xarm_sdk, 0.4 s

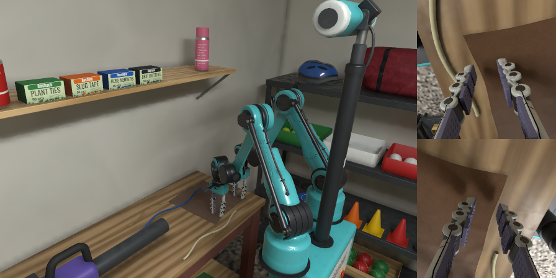R 484 -237 921, 0 0 -100, -100 -5 0, 32. L 472 -33 923, 0 0 -100, 100 5 0, 32. Camera -270 1000 1800, 58 -73 -37, -78 -63 3
right.set_servo_cartesian([483.5, -236.6, 921.2, 179.8, -0.3, -87.0])
right.set_gripper_position(233)
left.set_servo_cartesian([471.9, -33.3, 922.9, -179.9, -0.2, 92.8])
left.set_gripper_position(236)

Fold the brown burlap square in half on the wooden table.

right.set_servo_cartesian([482.6, -234.3, 899.7, 179.8, -0.2, -87.0])
left.set_servo_cartesian([471.9, -35.4, 899.8, -179.9, -0.2, 92.8])
